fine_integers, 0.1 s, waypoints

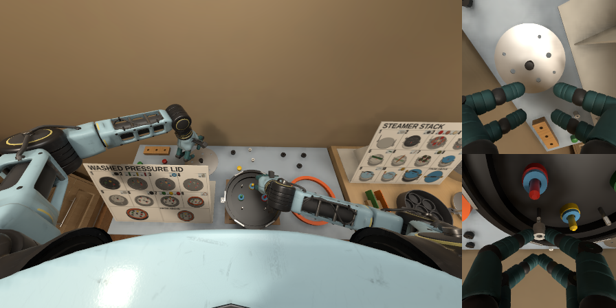R 343 -142 112, 51 -1 -86, 3 100 0, 10, tips 19 -12 131, 19 14 131, -19 4 128, -19 -7 128. L 468 171 132, 0 0 -100, -90 44 0, 28, tips 19 22 109, 19 -22 109, -19 -22 109, -19 22 109. Base. Head 0 60. Camera 120 0 730, 49 0 -87, 0 -100 0
34271,-14196,11158,329,26020,-118,972,1857,-1239,13063,1857,1353,13079,-1857,440,12835,-1857,-679,12846,46766,17098,13213,16639,-26630,-4,2836,1857,2224,10906,1857,-2233,10924,-1857,-2221,10906,-1857,2201,10908,0,0,0,-6,10523

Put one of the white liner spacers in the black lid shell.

34175,-14197,9914,479,26012,-151,0,1857,-23,12559,1857,-559,12172,-1857,-709,12164,-1857,475,12242,46739,16994,13221,16616,-26680,-29,2876,1857,2176,10892,1857,-2222,10903,-1857,-2247,10918,-1857,2227,10921,25,-53,1,20,10453
